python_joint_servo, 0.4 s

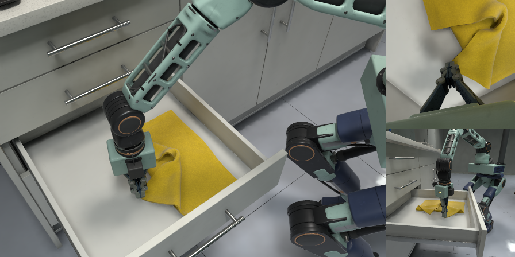R joints -4 70 23 70 -30 46 -80, 612 174 498, 0 0 -100, -92 -40 0, 0. Torso joints 130. Camera 417 641 1302, 9 -65 -76, -99 -13 0
arm.servo_j([-0.067, 1.217, 0.396, 1.220, -0.527, 0.805, -1.388])
arm.gripper.move(0.000)
torso.move(0.130)

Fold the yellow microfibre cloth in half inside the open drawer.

arm.servo_j([-0.064, 1.195, 0.399, 1.236, -0.524, 0.810, -1.387])
arm.gripper.move(0.014)
